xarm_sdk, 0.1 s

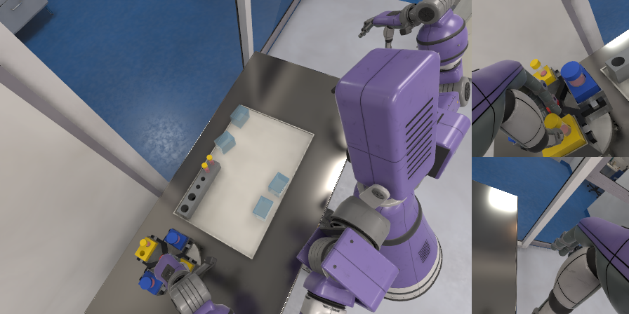R 323 -517 283, 0 0 -100, 96 -27 0, 96, tips 15 -12 123, 21 106 124, 4 106 125, -12 107 122. L 362 463 193, 2 0 -100, -98 -21 -2, 17, tips 15 -30 124, 24 -61 125, 7 -62 125, -10 -43 56. Base. Camera 150 319 1030, 34 -25 -91, -76 -64 -11
right.set_servo_cartesian([322.7, -517.1, 282.6, 179.8, 0.2, 74.6])
right.set_gripper_position(850)
right.move_thumb(15.0, -12.0, 123.1)
right.move_index(21.1, 105.7, 124.2)
right.move_middle(4.0, 106.2, 125.3)
right.move_ring(-12.5, 106.7, 121.6)
left.set_servo_cartesian([361.5, 463.3, 193.3, -178.8, -0.5, -77.9])
left.set_gripper_position(150)
left.move_thumb(14.7, -29.7, 123.9)
left.move_index(24.3, -61.3, 125.1)
left.move_middle(6.6, -62.0, 125.0)
left.move_ring(-10.1, -42.8, 55.8)
base.move(0.0, 0.0, 0.0)

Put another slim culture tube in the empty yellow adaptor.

right.move_thumb(14.9, -11.9, 123.1)
right.move_middle(3.9, 106.2, 125.3)
right.move_ring(-12.6, 106.7, 121.6)
left.set_servo_cartesian([365.6, 457.8, 213.4, -178.8, -0.5, -78.0])
left.set_gripper_position(197)
left.move_thumb(14.7, -26.2, 123.9)
left.move_index(24.3, -65.8, 125.1)
left.move_middle(6.6, -66.0, 125.0)
left.move_ring(-10.1, -42.6, 56.0)
